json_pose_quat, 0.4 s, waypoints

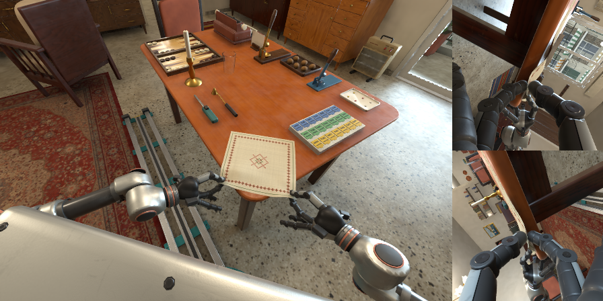R 400 -129 7, 63 72 -30, -43 0 -90, 0, tips 0 -10 146, 23 95 135, 0 7 149, -23 95 135. L 392 109 6, 63 -71 -31, 43 0 90, 0, tips 0 10 147, 23 -90 139, 0 -7 149, -23 -95 136. Base. Head 14 52. Camera 123 19 536, 60 15 -78, 25 -97 0
{"right": {"position": [0.400, -0.129, 0.007], "rotation": [0.582, -0.697, 0.403, -0.113], "gripper": 0.000, "thumb": [0.000, -0.010, 0.146], "index": [0.023, 0.095, 0.135], "middle": [0.000, 0.007, 0.149], "ring": [-0.023, 0.095, 0.135]}, "left": {"position": [0.392, 0.109, 0.006], "rotation": [0.578, 0.699, 0.406, 0.115], "gripper": 0.000, "thumb": [0.000, 0.010, 0.147], "index": [0.023, -0.090, 0.139], "middle": [0.000, -0.007, 0.149], "ring": [-0.023, -0.095, 0.136]}, "base": [0.000, 0.000, 0.000], "head": [0.252, 0.903]}

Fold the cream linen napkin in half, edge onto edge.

{"right": {"position": [0.400, -0.129, 0.008], "rotation": [0.577, -0.698, 0.411, -0.103], "thumb": [0.000, 0.007, 0.138], "index": [0.023, 0.084, 0.142], "middle": [0.000, -0.018, 0.136], "ring": [-0.023, 0.084, 0.142]}, "left": {"position": [0.392, 0.110, 0.007], "rotation": [0.572, 0.701, 0.414, 0.105], "thumb": [0.000, -0.008, 0.139], "index": [0.023, -0.089, 0.139], "middle": [0.000, 0.019, 0.135], "ring": [-0.023, -0.083, 0.143]}}
